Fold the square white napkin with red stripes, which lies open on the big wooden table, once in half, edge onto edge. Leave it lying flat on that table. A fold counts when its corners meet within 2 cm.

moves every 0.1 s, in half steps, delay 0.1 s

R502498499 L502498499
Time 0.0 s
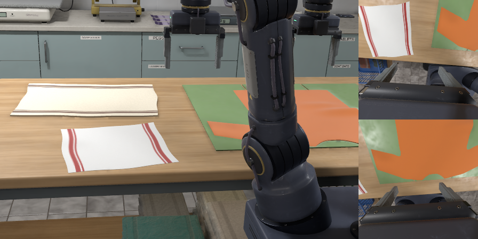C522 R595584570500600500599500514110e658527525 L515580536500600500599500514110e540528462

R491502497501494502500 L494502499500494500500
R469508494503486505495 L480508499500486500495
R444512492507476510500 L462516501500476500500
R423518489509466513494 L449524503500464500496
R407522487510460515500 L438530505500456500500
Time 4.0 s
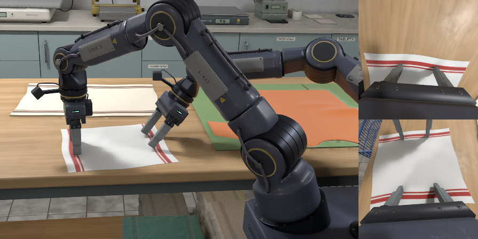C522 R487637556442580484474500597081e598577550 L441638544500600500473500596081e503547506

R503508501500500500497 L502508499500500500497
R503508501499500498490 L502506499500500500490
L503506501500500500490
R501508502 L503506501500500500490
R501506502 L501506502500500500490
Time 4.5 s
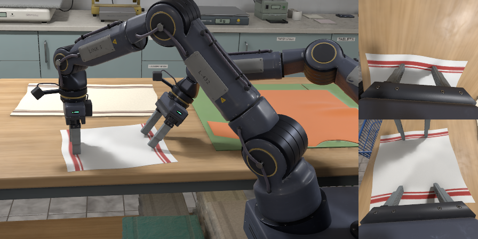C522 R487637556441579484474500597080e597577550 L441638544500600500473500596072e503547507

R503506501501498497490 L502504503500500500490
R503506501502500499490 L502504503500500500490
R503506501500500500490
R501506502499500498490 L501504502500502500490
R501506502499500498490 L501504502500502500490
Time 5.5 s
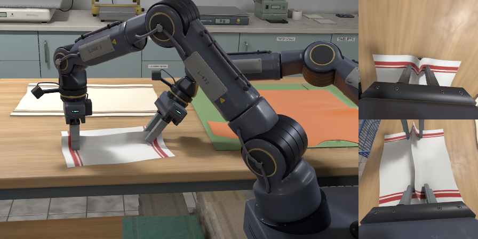C522 R486637558442580484474500596032e597579550 L441638545499600500473500596034e502547507

R503508498502500499490 L503504498500500500490
R503506498499500498490 L503504498499500498490
R503506498499500498493 L503504498499500498490
R503508498501500497494 L503504498500500500493
R504506499502500499500 L503504498500500500494
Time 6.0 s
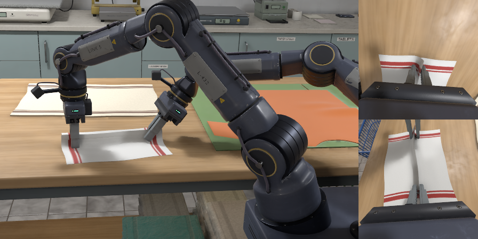C522 R486637558442579484474500596004e597578550 L441638545500600500473500596013e502548508

hold
R503506501499500498495
hold
R504508499 L502504499
hold
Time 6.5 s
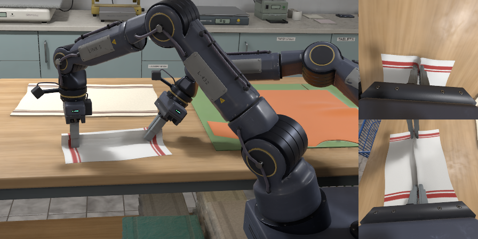C522 R486637557442580484474501596003e597579550 L441638545500600500473500596005e502548507

R504506499502500499500
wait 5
R503508501
hold
hold
R504506499
hold
hold
hold
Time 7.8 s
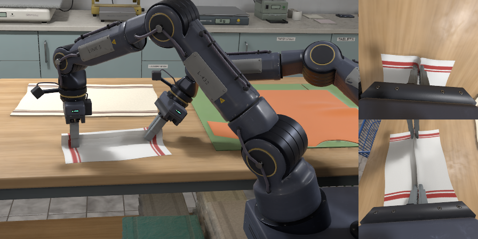C522 R487637558441579484474500596002e597578550 L441638545500600500473500596005e502548507

hold
R504508499
hold
hold
R504506499
hold
hold
hold
R504508499
hold
hold
hold
R504506499
hold
hold
hold
R504508499
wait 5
R504506499
hold
hold
R504502499 L503500498
R504498499 L503496498
L502496499500500500495
R503498498
L503496498
hold
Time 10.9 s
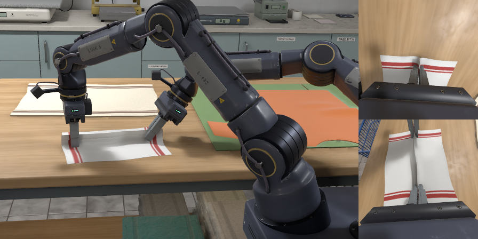C522 R487636558442580484474500596002e597578550 L441638545500600499473501596003e502548507

hold
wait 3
R501492502 L501494502
R499482503499500503500 L501486504
R500468507 L500468507
R499452513 L496450512501500502500
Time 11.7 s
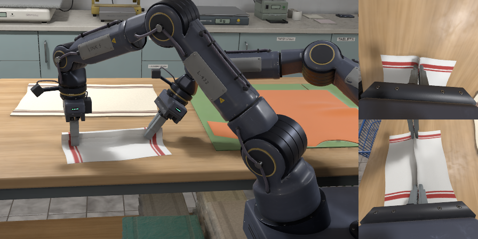C522 R486635558442580484474500596002e597578550 L441636546500600499473501596002e503547507

R496436519 L496436519
R495428525 L495428525
R496432522 L496432522502500499500
R497438517503500501500 L497440517503500501500
R499448503508500502500 L500450507508500502500
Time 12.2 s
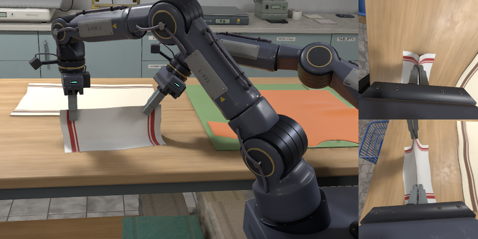C522 R485618564441579484474500596002e592579545 L439620551500600500473500596002e504546509

R505462489515500504500 L504460492514500503500
R509478474519500507500 L509478474519500507500
R516496463522500507500 L514496464522500507500
R518510455524500508500 L514508457524500508500
R518522447529500507500 L514520450529500507500
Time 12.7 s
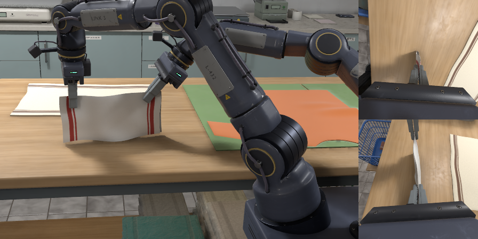C522 R486610560438578495474486595002e598567544 L440612548496599514474486595002e509540500

R519534439532500508500 L519532442532500508500
R520544436533500509500 L518542437533500509500
R521552441533500509500 L517548443533500509500
R516556448532500508500 L516554451533500509500
R513554458532500508500 L514554460532500508500
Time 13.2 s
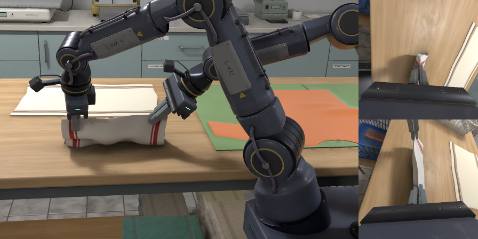C522 R490621545432571517476456587002e603550529 L444622533489590542476456587002e517533487

R512548468526500507500 L511544469526500507500
R510536479521502506500 L507534478519500507500
R507522488515502504500 L505522489513500506500
R504512492509500503500 L503514493
R504504499 L503504498503500501500
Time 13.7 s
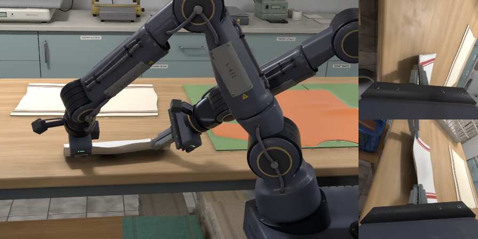C522 R492633537428561533479436574002e594551495 L446634526483577561479436574002e514535484

hold
L503498501
hold
R502498499500500500514 L502498499501500502514
R502496499 L502496499
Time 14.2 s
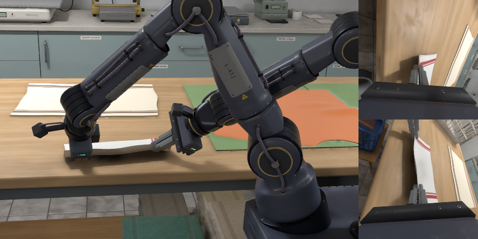C522 R492633537428561533479436574002e594551495 L446634525483577562479436574002e513535484

R502492499500500500526 L502492499500500500526
R502490496 L503490498
R504490492 L504488492
R508486487497500499500 L506484487497500499500
R512478482494500499500 L507478481494500499500
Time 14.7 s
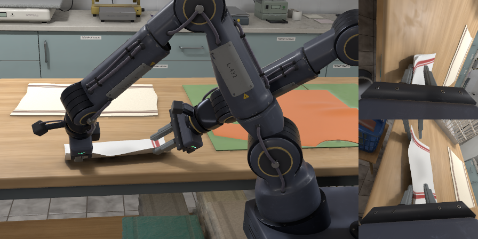C522 R493632536428561533479436574028e595550495 L447633524483577562479436574028e515535484

R522466476492500498500 L508466473492500498500
R532454472488500496514 L508454466488500496514
R546440479479500494500 L507440467481500493500
R558436493474500493525 L502434474474502493525
R563434511473500492500 L495434489471500493500
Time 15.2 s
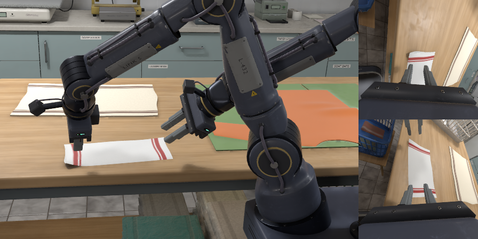C522 R501619530430567524478447582028e606540505 L448620516486585551477447582032e522531483

R564438524473500492531 L491440501473498492522
R561444534476500492500 L489448512476500492500
R555450535478498493507 L488452515479500494505
R544464531482498495500 L490464514485500496500
R534474523486500497500 L492474510489500498500
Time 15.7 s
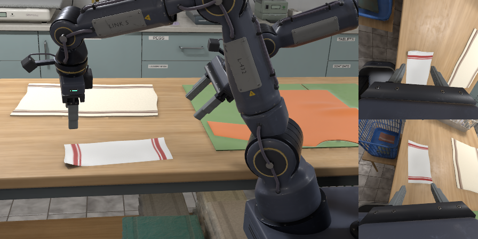C522 R517604537435575508475468591067e628534529 L445606518491595530474469591066e524530483

R518486509 L498486504494500499500
hold
hold
hold
hold
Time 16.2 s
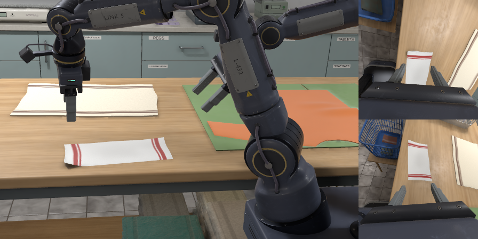C522 R520602539436576505474473593067e633534534 L444604519493596527474472593066e523531484

hold
hold
hold
hold
hold
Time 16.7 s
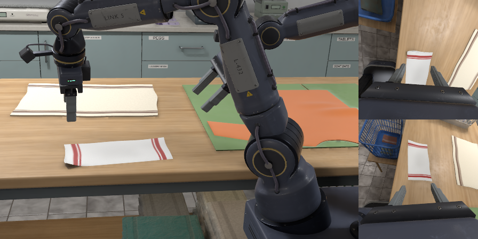C522 R520602540436576505475473593067e633534534 L444604519492596527474472592066e523530484

done
